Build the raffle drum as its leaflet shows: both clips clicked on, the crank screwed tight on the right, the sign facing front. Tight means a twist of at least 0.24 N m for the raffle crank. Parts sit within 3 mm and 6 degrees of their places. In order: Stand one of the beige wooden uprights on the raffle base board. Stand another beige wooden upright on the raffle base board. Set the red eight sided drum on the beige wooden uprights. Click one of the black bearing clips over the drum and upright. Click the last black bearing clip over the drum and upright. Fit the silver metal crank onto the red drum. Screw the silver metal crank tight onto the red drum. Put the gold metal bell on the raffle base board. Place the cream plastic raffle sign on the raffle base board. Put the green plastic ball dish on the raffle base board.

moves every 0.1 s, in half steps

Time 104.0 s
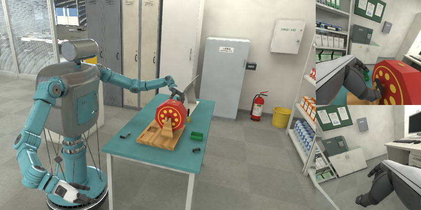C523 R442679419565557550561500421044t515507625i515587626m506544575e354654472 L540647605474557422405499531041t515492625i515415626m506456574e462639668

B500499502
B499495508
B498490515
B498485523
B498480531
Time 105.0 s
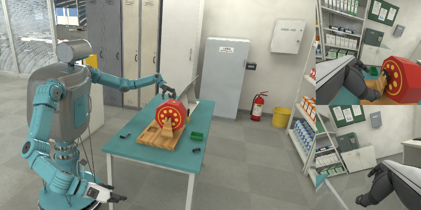C523 R471679423553557563577500436044t515507625i515587626m506544575e373654455 L526647626492557418400499510041t515492625i515415626m506456574e436639670

B495457567
B495454571
B495452575
L503500499 B496450578
B496448580
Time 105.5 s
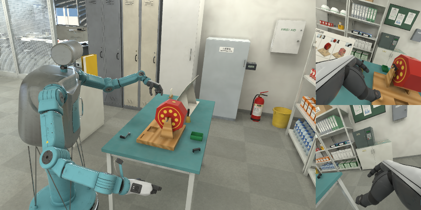C523 R505679437533557575591500459044t515507625i515587626m506544575e402654441 L502647647514557419402499482041t515492625i515415626m506456574e404639665

B495447581
B495447582
B495447582
B496447582
B496448581
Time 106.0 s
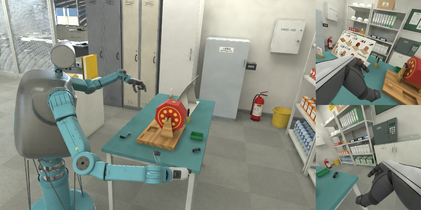C523 R538679463508557582599500490044t515507625i515587626m506544575e439654436 L470647663539557428412499452041t515492625i515415626m506456574e371639649

B495449578
B495451575
B495454572
B496456568
B496459563
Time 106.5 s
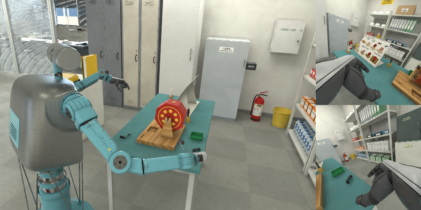C523 R559679495485557581598500518044t515507625i515587626m506544575e472654441 L438647667557557441429499430041t515492625i515415626m506456574e347639627

L500500500 B496463557
B496467552
B496471546
B497475539
B497479531
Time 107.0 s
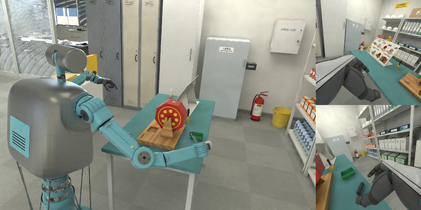C523 R568679519470557576593500536044t515507625i515587626m506544575e492654449 L416647665568557453444499417041t515492625i515415626m506456574e334639608

B498484524
B498489517
B499495510
hold
hold
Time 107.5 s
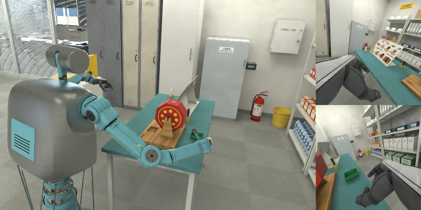C523 R570679527466557575591500542044t515507625i515587626m506544575e498654452 L410647664570557457448499414041t515492625i515415626m506456574e331639602

hold
hold
hold
hold
R499514496
R499528489500502500500
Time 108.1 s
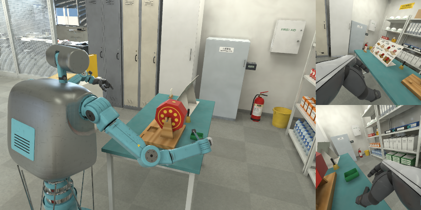C523 R569680526466557575591500542044t515507625i515587626m506544575e498655453 L410647664570557457448499414041t515492625i515415626m506456574e331639602

R500538485500504500500
R500538485
R500532487498502499500
R500522492
R499512496
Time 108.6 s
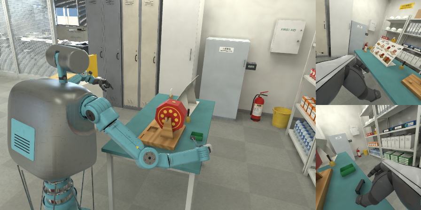C523 R570688523468558575592500539044t515507625i515587626m506544575e496657453 L410647664570557457448499414041t515492625i515415626m506456574e331639602

hold
R500500500
hold
R501500504
R502508521
R505516539
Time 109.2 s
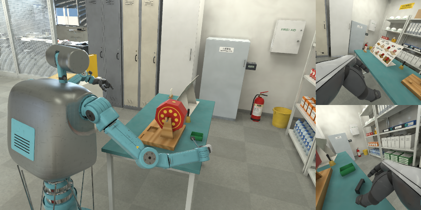C523 R570689524468558575592500539044t515507625i515587626m506544575e496657454 L410647664570557457448499414041t515492625i515415626m506456574e331639602

R504520541
R500520534
R497520524
R497518516
R498512508
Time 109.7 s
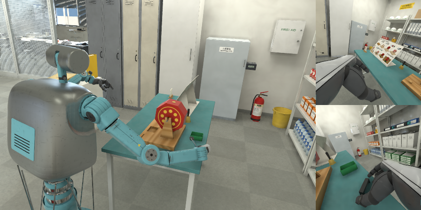C523 R570694532468558575592500540044t515507625i515587626m506544575e497658462 L410647664570557457448499414041t515492625i515415626m506456574e331639602

hold
R500500500
Rt500503500
Rt500509500i500494500
Rt500512500i500490500
Rt500511500
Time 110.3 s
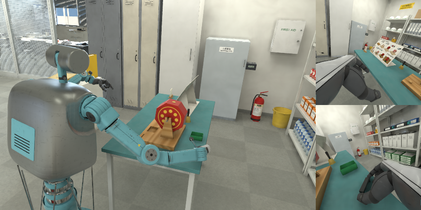C523 R570695533468558575592500539032t515515625i515580626m506544575e497659462 L410647664570557457448499414041t515492625i515415626m506456574e331639602

Rt500503500i500494500
Rt500508499i500491499m500500499
Rt501520495i502478495m500500497
Rt503534490i504467490
Rm500500497
Rt503534490i504467490m500500497
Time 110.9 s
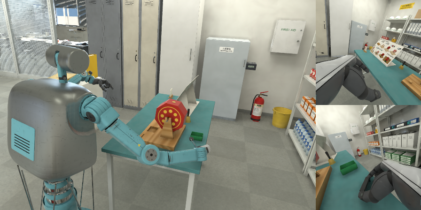C523 R570695533468558575592500539026t515519624i516576626m506544571e497659462 L410647664570557457448499414041t515492625i515415626m506456574e331639602

Rt503532491i503469491m500500497
Rt503529492i503471492m500500497
Rt502526494i502475494m500500497
R500496500t502521495i502479495m500500497
R500480500t501519496i501481496m500500497
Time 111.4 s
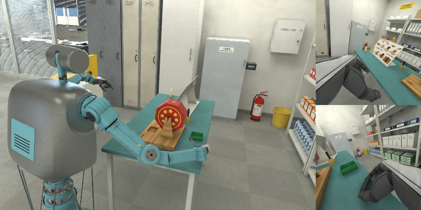C523 R570694533468558575592500539027t515518624i515576625m506544567e497658462 L410647664570557457448499414041t515492625i515415626m506456574e331639602

R499462497500502500500t502518497i502483497m500500497
R490450493502508501500t501517497m500500497
R478444485500514500500m500501498
R462436474500524500500t501519496i501482496m500501498
R449430470502532501500t502521496i502480496
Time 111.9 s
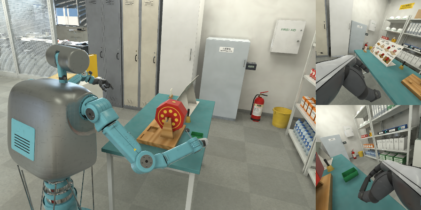C523 R564680529479558578597500526027t515518624i515576625m506545563e492659448 L410647664570557457448499414041t515492625i515415626m506456574e331639602

R438426477502534501500t502521495e448508423
R434424490502534501500t502522495i503479495e449522461
R433428513502534501500e456538501
R432434536502532501500t502523495i502478495e470542537
R432442557501528503500t502524494i502477494
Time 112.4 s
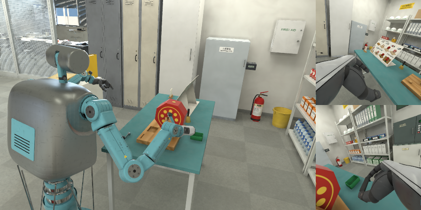C523 R548661531504558582600500495027t515518624i516576625m506545562e480666440 L410647664570557457448499414041t515492625i515415626m506456574e331639602

R434450570501524503500i502476494
R437454575500520500500
R438454577500520500500
R438456577500520500500
R440458573500520500500
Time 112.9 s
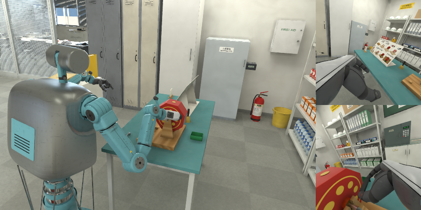C523 R532649551520557580597500476027t515518624i515576625m506545562e481672465 L410647664570557457448499414041t515492625i515415626m506456574e331639602

R446470565500518500500e503498597
R456484553500514500500
R476506530500508500500
R490520512i502477495
R497518501
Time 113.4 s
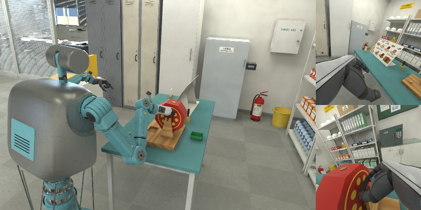C523 R524649560527557577594500467027t515518624i515576625m506545562e479673480 L410647664570557457448499414041t515492625i515415626m506456574e331639602

R500508500
hold
Rt502522495i503478495
hold
R500504500
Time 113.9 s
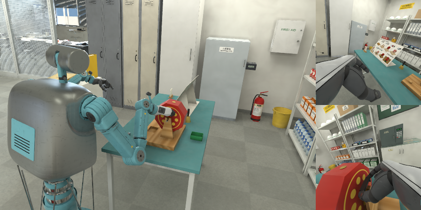C523 R524649560527557578594500467027t516519624i516577625m506545562e479673479 L410647664570557457448499414041t515492625i515415626m506456574e331639602

R500510500500502500500
R498512499
R498512499502502501500
R500510500
R500512500
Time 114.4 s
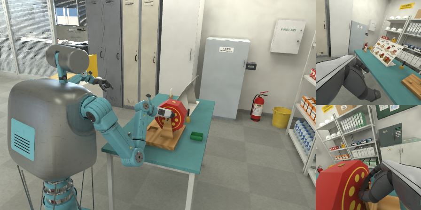C523 R524652560528557578594501466027t516519624i516577626m506545562e477674478 L410647664570557457448499414041t515492625i515415626m506456574e331639602

R500512500
R500512500
R500512500
R501514498
R501512498
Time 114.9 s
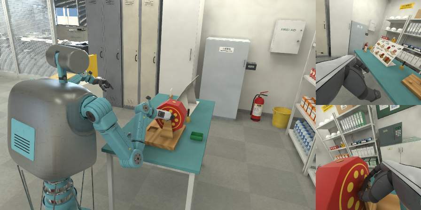C523 R524655560528557578594501466027t517518624i516576625m506545562e476675476 L410647664570557457448499414041t515492625i515415626m506456574e331639602

R502510501t500523495i502477495
R502510501
hold
R502500501500500500500
hold
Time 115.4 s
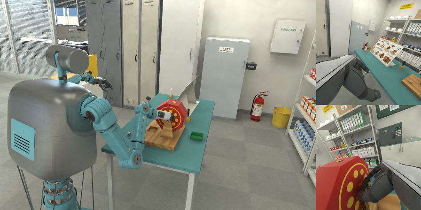C523 R524655560528556578594500466027t516518624i516576625m506545562e475676476 L410647664570557457448499414041t515492625i515415626m506456574e331639602

R500502500
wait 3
Rt500522495i502479495
R502502501497500501500t500511498i501490498
Rt500499500i500500501
Ri500501500
R501502498t500499500i500502500
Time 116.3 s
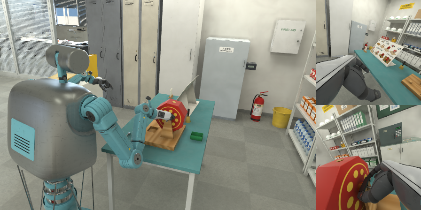C523 R524656560528557577594500466030t517516624i516577626m506545562e475676476 L410647664570557457448499414041t515492625i515415626m506456574e331639602

Rt500499500i500502500
Rt500497500i500503500
Rt499491500i500508500m500499505
Ri500506500m500498507
Rt499495500m500498508
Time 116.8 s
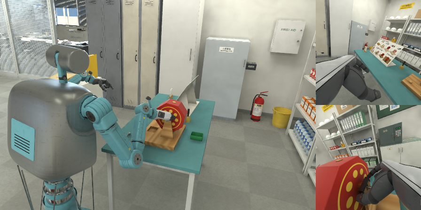C523 R524656560528557577594500466040t516509625i516584626m506544566e475676476 L410647664570557457448499414041t515492625i515415626m506456574e331639602

Rt499499500m500500506
R499488497m500501505
R496472492i499500500
R495458488
R494452486m500500501
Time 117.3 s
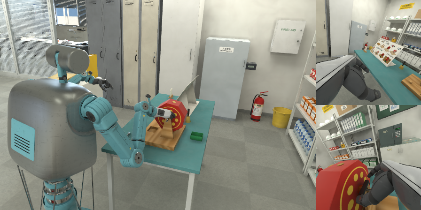C523 R523651558528557577594500466042t515508625i515585626m506544574e477675478 L410647664570557457448499414041t515492625i515415626m506456574e331639602

R496454486
R497466491
R497480495
hold
hold
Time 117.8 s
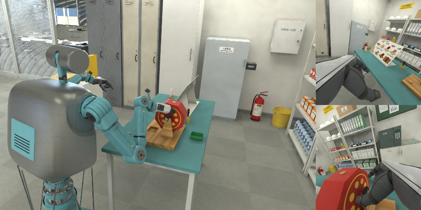C523 R523643556528557577594500466042t515508625i515585626m506544574e479673481 L410647664570557457448499414041t515492625i515415626m506456574e331639602

hold
R500494500e487500509 L500492500
R501478498e456498528 L498476499e512484495
R499460497503500499500e432486544 L499460497e519468491
R499450497e425472552 L499450497e520456489
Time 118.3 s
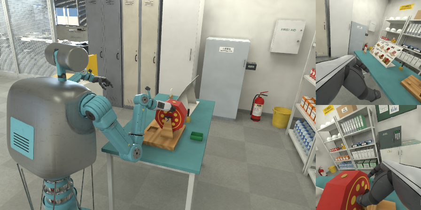C523 R522638556528556578594500466042t515508625i515585626m506544574e472671487 L410642664570557457448499414041t515492625i515415626m506456574e333636601

R500448500e432462552 L500448500e519450491
R500454500e443458541 L502456501502500501500e518452491
R500460500e448456532 L502462501e516452490
R500466500e447454530 L500464500500500500500e516452490
R501472503e441454530 L500472500e518452491
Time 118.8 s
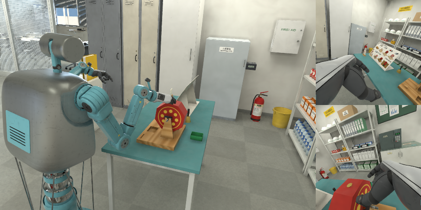C523 R522626556528556578594500466042t515508625i515585626m506544574e456660498 L410629663570557457448500414041t515492625i515415626m506456574e338622599

R501486503498502499500e439462527 L501490503e518466491
Re458480521
R500504500
R502500501500500500500
R500498500
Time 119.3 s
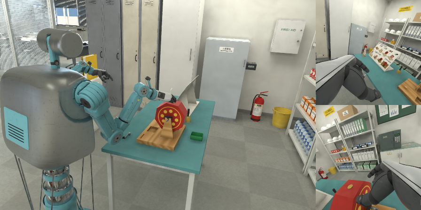C523 R523625556528557577594500466042t515508625i515585626m506544574e448655502 L410629664570557457448499414041t515492625i515415626m506456574e340618598

hold
B501502497
B503508490
B506516481
B510524472
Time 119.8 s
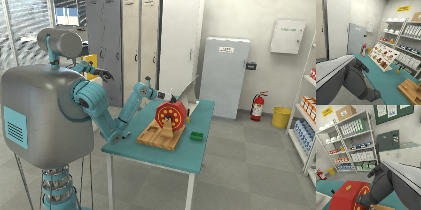C523 R523625554530557577593500463042t515508625i515585626m506544574e446655503 L413628665569557455446500416041t515492625i515415626m506456574e342618602

B513531463
B516537455
B519542448
B522547442
B524552436
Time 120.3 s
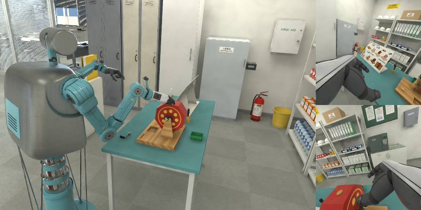C523 R521624547544557570585500447042t515508625i515585626m506544574e436655510 L433628676560557444432499427041t515492625i515415626m506456574e351618626

B526556430
B528559426
B529561424
B530563422
B531563421
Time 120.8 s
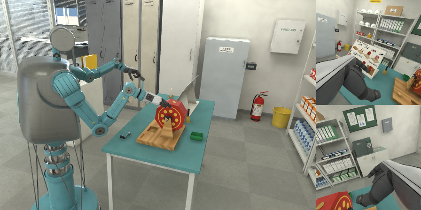C523 R516625536561557555567500425042t515508625i515585626m506544574e424655523 L467628684541557429414499449041t515492625i515415626m506456574e375618659

B531563421
B530562423
B528560425
B527557428
B525554432
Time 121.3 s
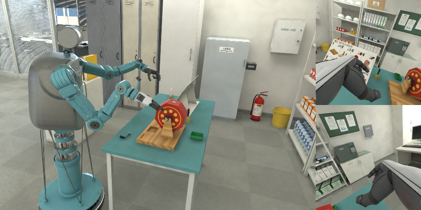C523 R507624526575557535542500409042t515508625i515585626m506544574e416655541 L504628682519557420403499476041t515492625i515415626m506456574e408618684

B523550438
B521545445
B518539451
B514533458
B511527467
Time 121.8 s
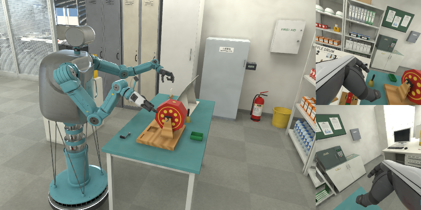C523 R500625521580557519523500403042t515508625i515585626m506544574e414655554 L529628674502557418400499497041t515492625i515415626m506456574e435618696

B508520476
B505513485
B502506493
hold
hold
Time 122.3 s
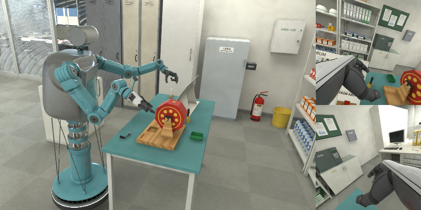C523 R498625520581557514518500402042t515508625i515585626m506544574e413655557 L534628671498557418400499502041t515492625i515415626m506456574e443618698

hold
L500500500499500502500
hold
L500500500
hold
hold
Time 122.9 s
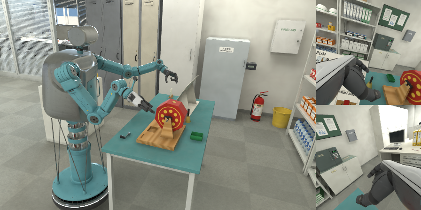C523 R498625520581557515518500402042t515508625i515585626m506544574e413655557 L534628671498557418400499502041t515492625i515415626m506456574e443618698

hold
Ri501501500m500500501
Rt500496500i501506500m499500510
Rt500489500i503513500m498511531
Rt500483499i505518499m498540547
Rt500484498i505512499m499553541
Ri504508498m499550521
